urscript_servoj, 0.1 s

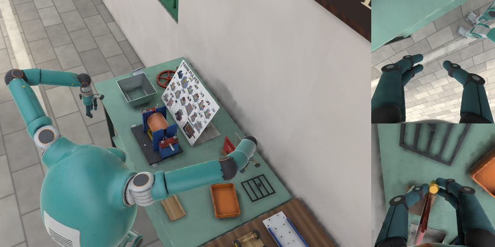R joints 98 75 -117 66 118 -55 -163, 538 -510 78, 9 -3 -100, -96 26 -9, 12, tips 0 -16 145, 12 14 147, -12 13 147. L joints 118 90 -115 117 -78 67 -112, 403 340 169, 0 0 -100, -90 -43 0, 39, tips 0 29 145, 12 -28 147, -12 -28 147. Torso joints 468. Base. Camera -465 -634 1581, 57 27 -77, 47 -88 4
servoj([1.7046, 1.3097, -2.0379, 1.1567, 2.0649, -0.9645, -2.8499]) # right
rq_move(230) # right
set_thumb([0.000, -0.016, 0.145]) # right
set_index([0.012, 0.014, 0.147]) # right
set_middle([-0.012, 0.013, 0.147]) # right
servoj([2.0533, 1.5766, -2.0109, 2.0434, -1.3600, 1.1697, -1.9461]) # left
rq_move(176) # left
set_thumb([0.000, 0.029, 0.145]) # left
set_index([0.012, -0.028, 0.147]) # left
set_middle([-0.012, -0.028, 0.147]) # left
set_torso([0.468])
set_base([0.000, 0.000, 0.0000])

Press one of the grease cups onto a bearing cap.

servoj([1.8552, 1.4449, -2.0739, 1.4167, 1.9622, -1.0081, -2.7634]) # right
rq_move(255) # right
set_thumb([0.000, -0.006, 0.142]) # right
set_index([0.012, 0.004, 0.144]) # right
set_middle([-0.012, 0.006, 0.144]) # right
servoj([2.0522, 1.5747, -2.0114, 2.0422, -1.3599, 1.1689, -1.9459]) # left
rq_move(175) # left
set_middle([-0.012, -0.028, 0.146]) # left
set_base([0.000, 0.000, 0.0002])
